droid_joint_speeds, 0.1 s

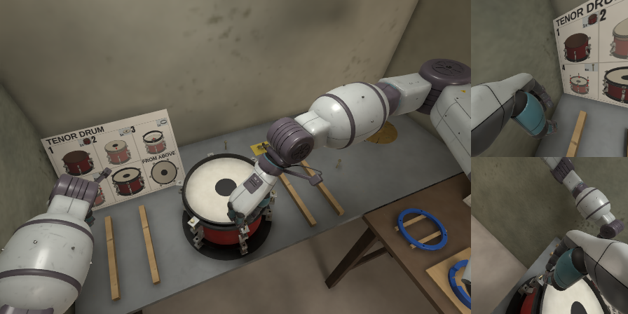R joints 113 54 -94 127 91 -47 -11, 547 -44 237, 6 4 -100, 17 98 5, 0, tips 22 43 153, 24 70 155, 9 55 83. L joints 104 38 -89 75 49 -69 73, 940 272 143, 0 0 -100, -89 -45 0, 32, tips 22 -32 153, 30 -84 155, 6 -84 154. Torso joints 478. Base. Camera 323 218 877, 47 -47 -75, -71 -70 0

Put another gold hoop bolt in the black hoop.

[-0.05, -0.02, -0.09, -0.02, -0.10, 0.08, 0.00, 1.00, 0.000, 0.000, 0.000, 0.000, 0.000, 0.000, 0.000, 0.000, 0.000, -0.01, 0.00, 0.00, -0.01, 0.00, 0.01, 0.00, 0.74, 0.000, 0.000, 0.000, 0.000, 0.000, 0.000, 0.000, 0.000, 0.000, 0.005, 0.000, 0.000, 0.00]
